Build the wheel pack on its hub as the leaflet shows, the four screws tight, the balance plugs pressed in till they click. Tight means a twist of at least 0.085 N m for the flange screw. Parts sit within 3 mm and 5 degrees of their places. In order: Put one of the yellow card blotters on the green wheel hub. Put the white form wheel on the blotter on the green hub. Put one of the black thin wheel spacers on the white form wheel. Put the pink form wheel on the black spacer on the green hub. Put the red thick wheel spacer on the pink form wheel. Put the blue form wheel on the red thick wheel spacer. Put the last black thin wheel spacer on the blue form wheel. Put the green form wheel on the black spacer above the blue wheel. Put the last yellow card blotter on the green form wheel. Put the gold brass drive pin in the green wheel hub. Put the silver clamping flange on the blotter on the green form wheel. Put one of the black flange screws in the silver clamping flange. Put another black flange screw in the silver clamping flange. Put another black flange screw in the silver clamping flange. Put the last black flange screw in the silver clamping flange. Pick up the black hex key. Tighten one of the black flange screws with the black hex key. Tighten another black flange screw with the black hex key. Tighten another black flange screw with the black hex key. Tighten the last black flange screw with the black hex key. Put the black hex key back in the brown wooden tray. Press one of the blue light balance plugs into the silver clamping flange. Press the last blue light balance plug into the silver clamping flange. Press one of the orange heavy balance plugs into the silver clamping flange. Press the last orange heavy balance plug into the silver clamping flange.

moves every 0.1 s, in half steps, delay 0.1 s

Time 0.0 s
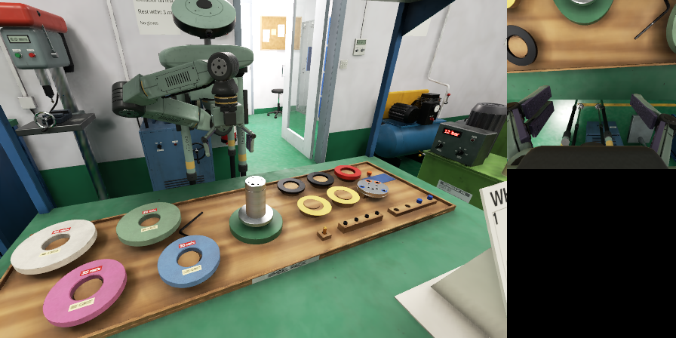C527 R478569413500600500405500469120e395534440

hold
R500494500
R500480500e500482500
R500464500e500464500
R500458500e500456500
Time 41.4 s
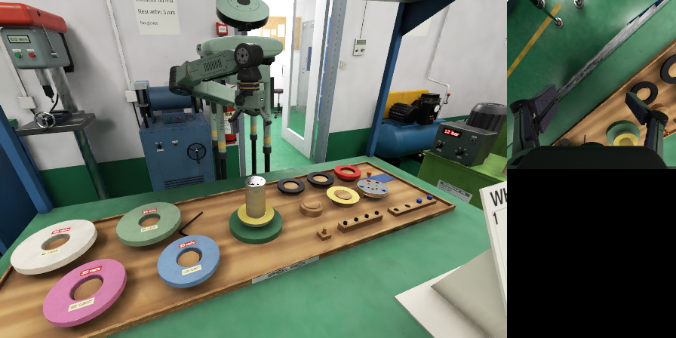C527 R494564441500600500591500458108e425525494

hold
R499500498500500500460 B500500500
R500496500500500500460
R500488503500500500460
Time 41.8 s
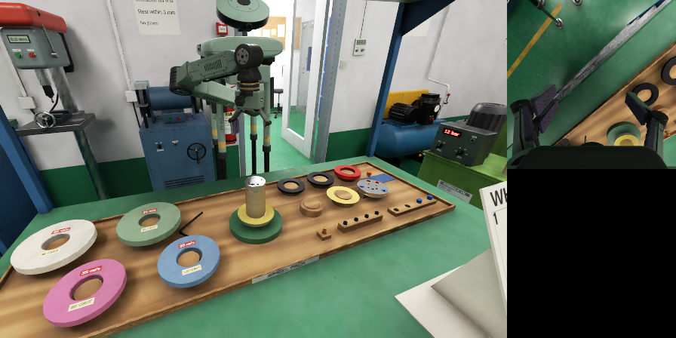C527 R494564442500600500591500458107e425525496

R500488500500500500460
R499490498500500500460
R500494500500500500460
R500496500500500500460
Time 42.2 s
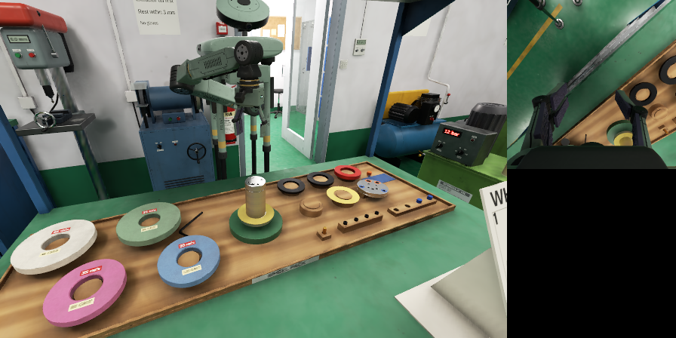C527 R494562442500600500591500458075e425524496

R500500500500500500461
hold
hold
hold
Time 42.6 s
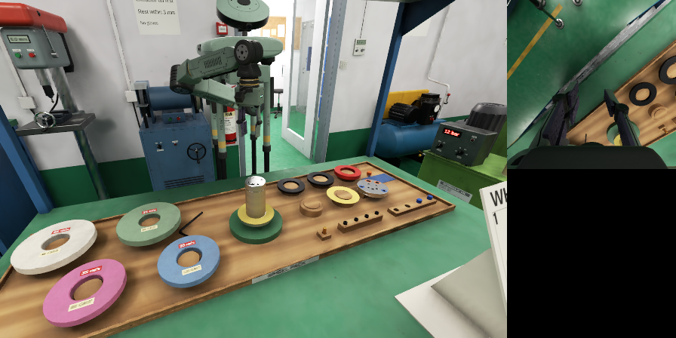C527 R494561442500600500591500458043e425524496

hold
hold
R502500499
R503502497502500496500
R509506495502498490500e497504503
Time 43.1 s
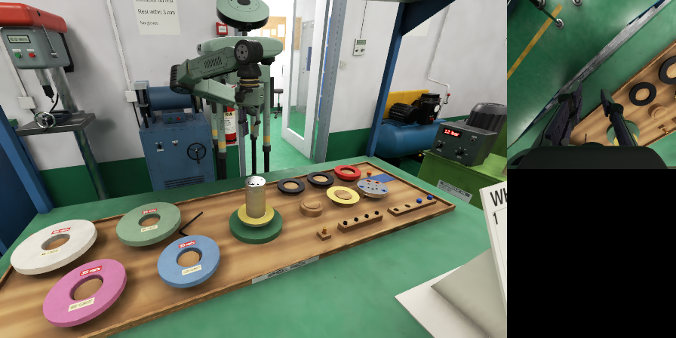C527 R494562442500600500591500458032e425524496

R515510490501498483500e494506505
R521510485502498477500e491510505
R526512478501498470500e488514508
R530512471500500463500e485516510
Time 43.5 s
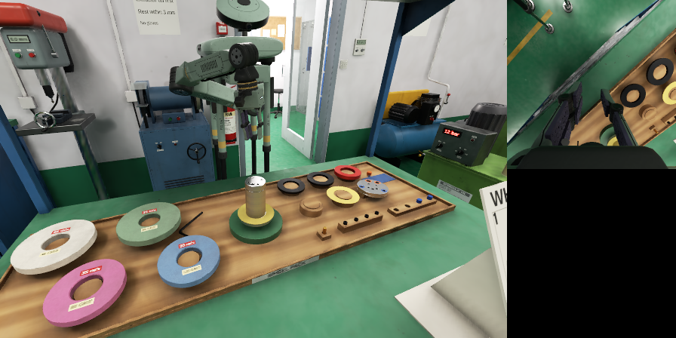C527 R498564439514599501591488460032e424526497

R533506461498502454500e482520513
R533500450494504450500e481522514
R527494437490508445500e479526518
R518486423486512444500e477528520
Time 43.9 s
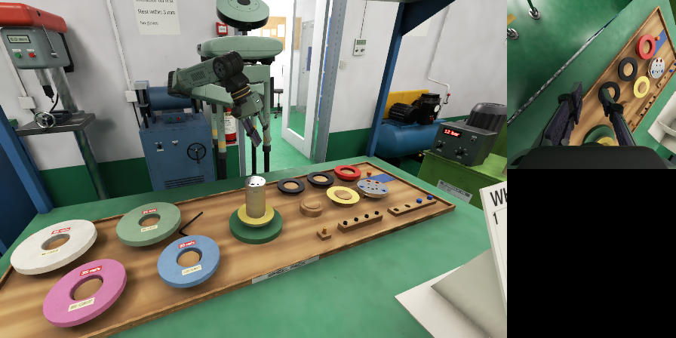C527 R504565430545589498581458459032e421529499

R515474416479516442500e477528522
R516456415472516440500e482522519
R512440413467518441500e485520516
R493430400464528444500e484518519
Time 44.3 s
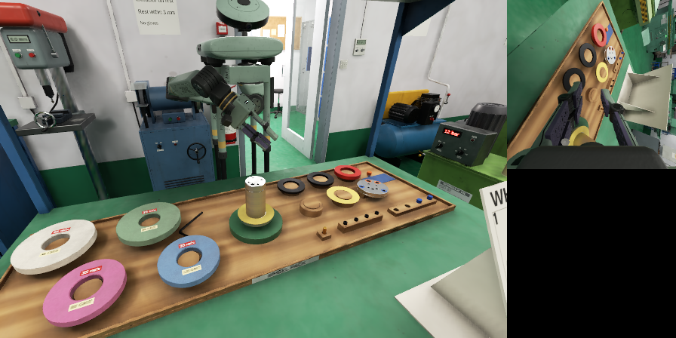C527 R508558413576562480552424462032e417534502

R467430391463536448500e484520519
R435436385462546453500e484520519
R402448381466556461500e484518522
R370464383470564468500e484522522
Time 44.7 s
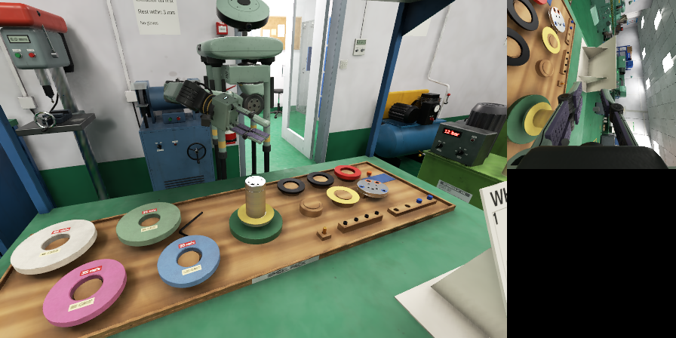C527 R502545393583528451517405475032e415538505

R346478389475568477500e487520516
R337492403481570484500e491518511
R329508418488572489500
R323526436496572495500e494514508
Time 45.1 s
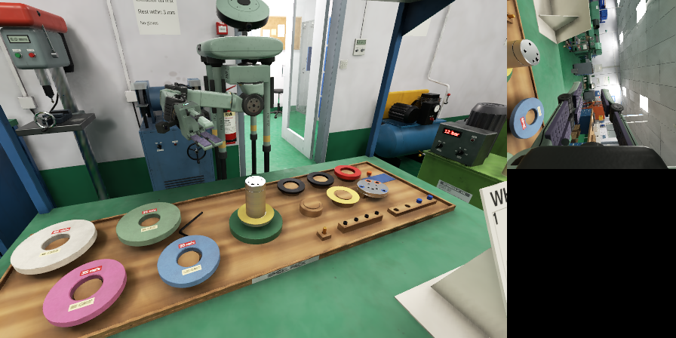C527 R467540368548502412490401493032e412542508

R327544456504570499500e495510507
R339560475514564504500e497510503
R349570493520558504500e497510503
R362576508522554504500e497510503
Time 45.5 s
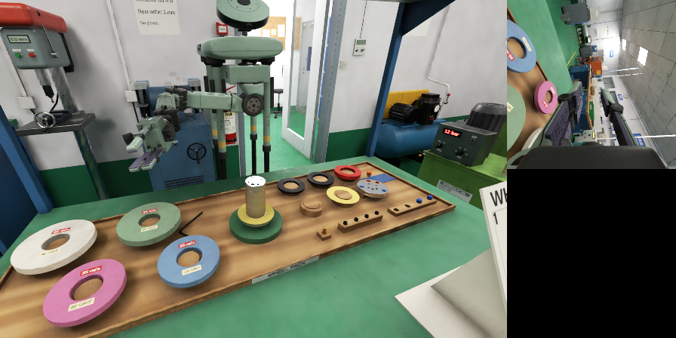C527 R431550360502506400488401493032e411544509

R379576519525548505500e498506501
R400570525526540506500e498506504
R414566529525532505500e498506501
R434556528523526502500e500502500
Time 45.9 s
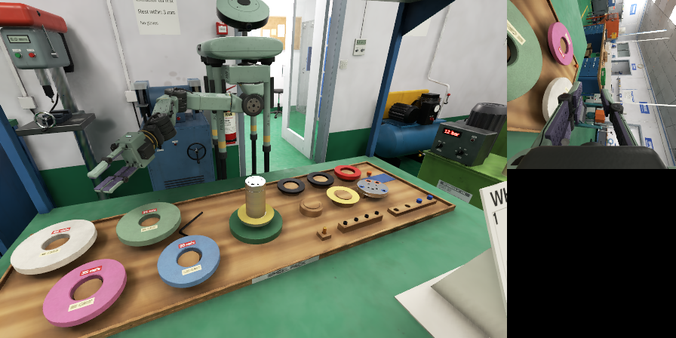C527 R407566364471523407487403480032e411547510

R451544526520520501500e500500500
R469530519514514501500e500502500
R481518511508508501500
R491508505504504502500
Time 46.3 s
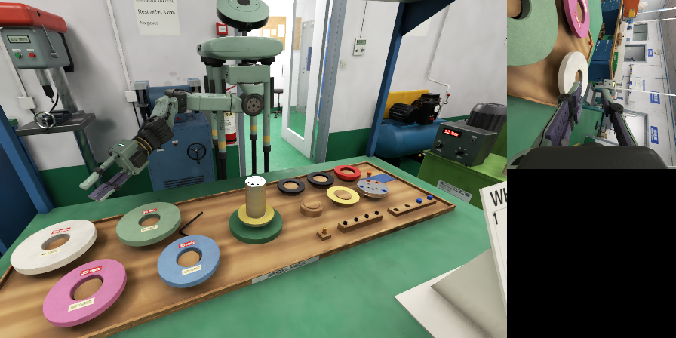C527 R398574369459534415485406470032e410547511

hold
hold
hold
R503514500
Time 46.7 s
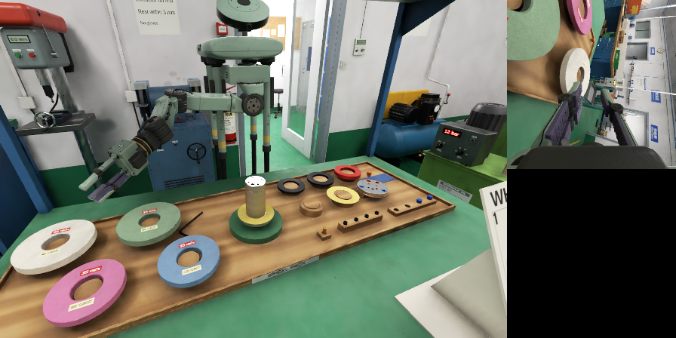C527 R397575370458534416485406469032e410547511

R504532499
R503554500
R500562500499500498500
R501554502
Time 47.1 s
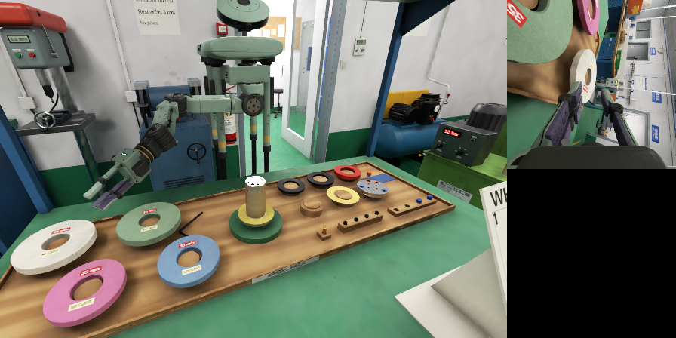C527 R398583370458534416485406469032e410552510

R501536502
R501518502
hold
hold
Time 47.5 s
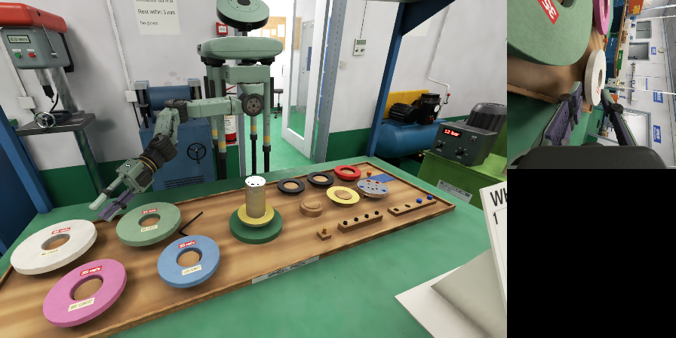C527 R398590370458534416484406470032e410559510

R496500493
R491504487
R489508481
R486512475
R488512474
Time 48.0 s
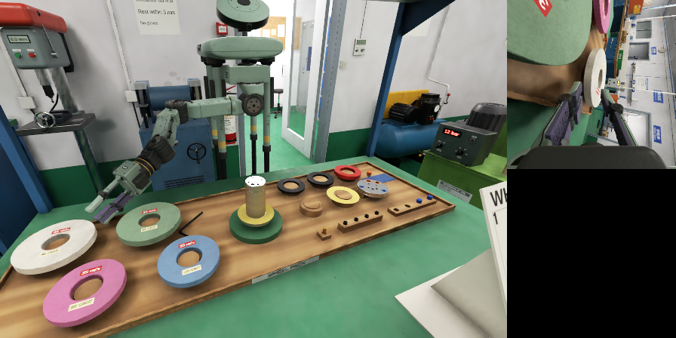C527 R396590367458534416484406470032e411559508

R489510478
R489508481
R491506484
R494506487
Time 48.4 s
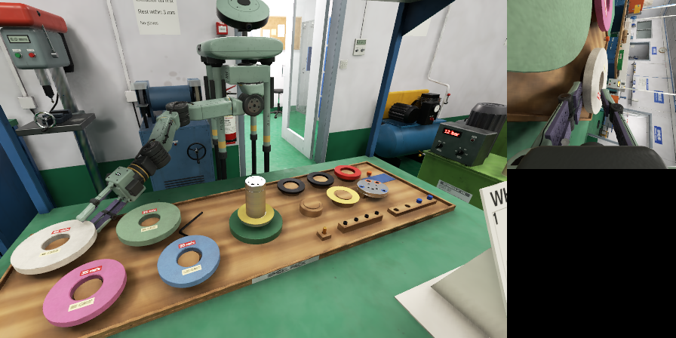C527 R393593362458534416484406470032e413561503

R495504491500500500468
hold
R499500498
hold
